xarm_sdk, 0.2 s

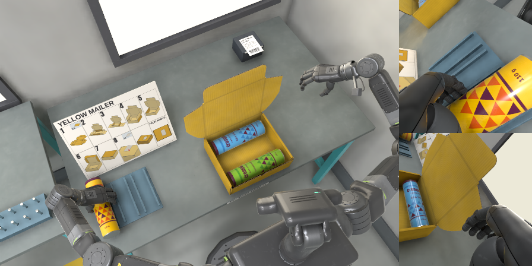R 460 -434 1073, 12 13 -98, 70 70 17, 60, tips 15 9 124, 21 84 125, 4 84 126, -12 85 122, -28 87 109. L 499 465 822, 0 7 -100, 0 100 7, 76, tips 15 -1 124, 21 -92 125, 4 -92 125, -13 -93 122, -27 -93 108. Base. Camera -20 232 2112, 44 -18 -88, -44 -90 -4
right.set_servo_cartesian([459.9, -433.6, 1073.0, 170.0, -0.3, 135.1])
right.set_gripper_position(530)
right.move_thumb(15.0, 9.5, 124.1)
right.move_index(21.0, 84.3, 125.3)
right.move_middle(4.0, 84.5, 125.5)
right.move_ring(-12.3, 85.0, 121.7)
right.move_little(-27.9, 87.1, 108.8)
left.set_servo_cartesian([498.9, 465.0, 821.9, 175.8, -0.2, 180.0])
left.set_gripper_position(675)
left.move_thumb(14.8, -1.2, 124.4)
left.move_index(21.5, -92.4, 125.4)
left.move_middle(3.7, -92.4, 125.1)
left.move_ring(-12.7, -92.5, 121.7)
left.move_little(-27.0, -92.8, 107.9)
base.move(0.0, 0.0, 0.0)

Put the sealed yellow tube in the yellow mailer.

right.set_servo_cartesian([459.6, -433.5, 1073.2, 169.9, -0.3, 135.1])
right.move_thumb(15.1, 9.5, 124.1)
right.move_index(21.4, 84.6, 125.3)
right.move_middle(4.1, 83.9, 125.4)
right.move_ring(-12.4, 85.3, 121.7)
left.set_servo_cartesian([498.7, 465.1, 822.1, 175.7, -0.2, 180.0])
left.set_gripper_position(668)
left.move_thumb(14.8, -2.6, 124.4)
left.move_index(21.4, -91.0, 125.4)
left.move_middle(3.7, -90.8, 125.1)
left.move_ring(-12.7, -91.1, 121.7)
left.move_little(-27.6, -92.0, 108.3)
base.move(0.0, 0.1, 0.0)
